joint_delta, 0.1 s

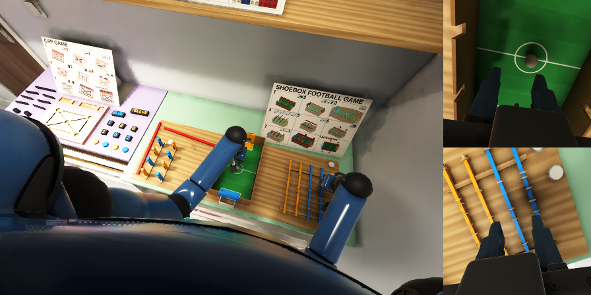R joints 16 -9 117 1 -90 -5, 434 -310 157, 32 -6 -95, -19 -98 0, 36. L joints -21 8 89 -1 -95 21, 468 71 91, 3 0 -100, 1 -100 0, 40. Torso joints 802. Base. Camera 93 17 909, 46 13 -88, 28 -96 0

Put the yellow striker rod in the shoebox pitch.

R404540426486443539500 L550446617490461485500 B500500500
